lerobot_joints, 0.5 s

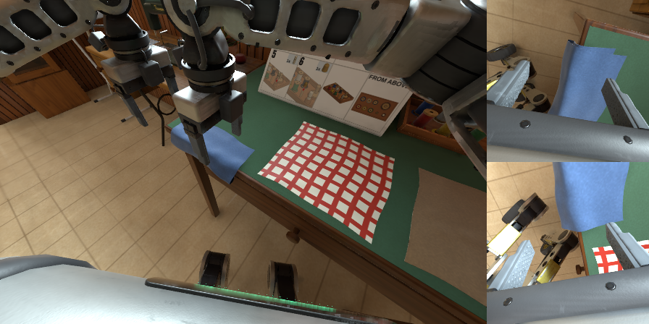R joints 99 -1 -82 92 -80 97 33, 339 87 868, -1 -1 -100, 88 -47 0, 90. L joints 90 56 -74 104 94 -106 -69, 430 260 866, 0 0 -100, 88 -48 0, 90. Torso joints 236. Base. Head 8 52. Camera 114 10 1102, 61 9 -79, 14 -99 0
{"right_j1.pos": 98.8, "right_j2.pos": -0.9, "right_j3.pos": -82.4, "right_j4.pos": 92.4, "right_j5.pos": -80.3, "right_j6.pos": 97.4, "right_j7.pos": 32.5, "right_grip.pos": 81, "left_j1.pos": 90.2, "left_j2.pos": 55.6, "left_j3.pos": -74.0, "left_j4.pos": 104.3, "left_j5.pos": 94.0, "left_j6.pos": -105.7, "left_j7.pos": -69.2, "left_grip.pos": 82, "t1.pos": 236.2, "forward.pos": 0.0, "left.pos": 0.0, "turn_left.pos": 0.0, "pan.pos": 8.0, "tilt.pos": 51.9}

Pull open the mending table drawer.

{"right_j1.pos": 98.9, "right_j2.pos": -0.8, "right_j3.pos": -82.4, "right_j4.pos": 92.5, "right_j5.pos": -80.3, "right_j6.pos": 97.3, "right_j7.pos": 32.6, "right_grip.pos": 81, "left_j1.pos": 90.2, "left_j2.pos": 55.5, "left_j3.pos": -74.0, "left_j4.pos": 104.3, "left_j5.pos": 93.9, "left_j6.pos": -105.6, "left_j7.pos": -69.1, "left_grip.pos": 82, "t1.pos": 236.1, "forward.pos": -12.6, "left.pos": 0.1, "turn_left.pos": -4.3, "pan.pos": 7.8, "tilt.pos": 51.9}
